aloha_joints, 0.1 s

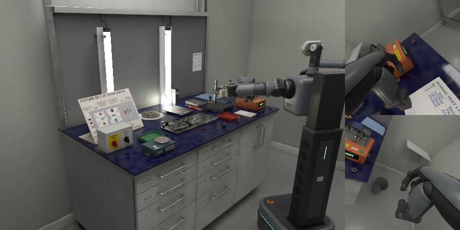R joints 68 114 -57 132 95 -53 33, 511 -318 252, 0 1 -100, 98 18 1, 10, tips 17 28 108, 26 65 109, 6 44 75, -13 40 67. L joints 45 73 -45 119 86 -55 -5, 549 158 98, 0 -1 -100, -55 83 -1, 23, tips 17 -19 108, 26 -73 109, 6 -44 75, -13 -40 67. Torso joints 635. Base. Camera -1495 1313 733, 92 -23 -32, -24 -97 0
[0.792, 1.280, -0.784, 2.078, 1.502, -0.958, -0.083, 0.24, 0.017, -0.019, 0.108, 0.026, -0.073, 0.109, 0.006, -0.044, 0.075, -0.013, -0.040, 0.067, 1.187, 1.998, -0.989, 2.303, 1.654, -0.931, 0.575, 0.11, 0.017, 0.028, 0.108, 0.026, 0.065, 0.109, 0.006, 0.044, 0.075, -0.013, 0.040, 0.067, 0.635, 0.000, 0.000, 0.000]

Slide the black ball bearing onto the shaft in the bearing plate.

[0.882, 1.119, -0.841, 2.013, 1.448, -1.008, -0.086, 0.24, 0.017, -0.019, 0.108, 0.026, -0.073, 0.109, 0.006, -0.044, 0.074, -0.013, -0.040, 0.067, 1.187, 1.999, -0.990, 2.303, 1.656, -0.930, 0.573, 0.10, 0.017, 0.028, 0.108, 0.025, 0.065, 0.109, 0.006, 0.044, 0.075, -0.013, 0.040, 0.066, 0.635, 0.000, 0.000, 0.000]
